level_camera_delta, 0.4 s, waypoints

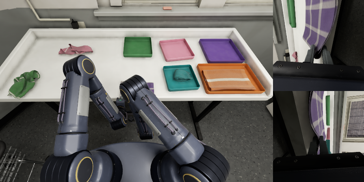R 53 742 418, 0 18 98, 0 -98 18, 6. L -92 735 429, 0 47 88, 0 88 -47, 19. Base. Head 0 56. Camera 749, 0 83 56, 100 0 0

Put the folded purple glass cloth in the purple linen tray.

R499500500500500500503 L500504497500500500489 B500500500 E500500
